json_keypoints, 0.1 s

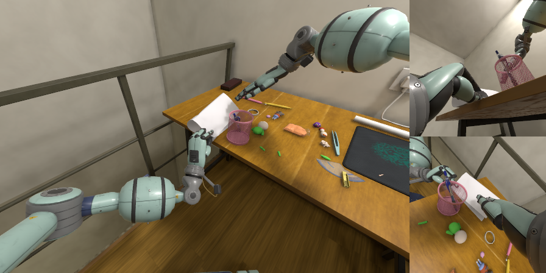R 664 -247 840, -7 -14 -99, 42 89 -16, 29, tips 55 104 74, 27 143 97, 4 153 102, -17 145 98. L 600 -47 759, 89 -45 -7, -19 -22 -96, 0, tips 13 -40 125, 17 -52 126, 6 -44 70, -10 -40 63. Camera 131 -4 1124, 78 -3 -63, -4 -100 0
{"right": {"points": [671.9, -230.4, 958.3, 653.3, -269.5, 843.7, 674.2, -225.5, 836.0], "thumb": [55.2, 104.0, 74.0], "index": [26.7, 143.3, 96.8], "middle": [4.3, 153.4, 102.1], "ring": [-17.4, 144.8, 97.6]}, "left": {"points": [493.1, 7.2, 767.4, 598.1, -48.9, 749.3, 601.9, -44.4, 768.5], "thumb": [12.6, -39.9, 125.3], "index": [17.1, -51.9, 125.8], "middle": [6.2, -44.0, 69.9], "ring": [-10.2, -40.5, 62.8]}}

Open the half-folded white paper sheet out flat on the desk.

{"right": {"points": [676.6, -215.5, 941.4, 657.9, -254.5, 826.8, 678.8, -210.4, 819.0], "thumb": [56.1, 103.6, 74.0], "index": [26.9, 143.0, 97.1], "middle": [4.3, 153.5, 102.0], "ring": [-17.3, 143.9, 98.4]}, "left": {"points": [494.1, 6.7, 765.7, 599.2, -49.3, 747.9, 602.9, -44.9, 767.0], "thumb": [15.1, -44.8, 124.5], "index": [17.1, -46.7, 124.7], "middle": [6.2, -43.9, 70.6], "ring": [-10.2, -40.4, 63.2]}}
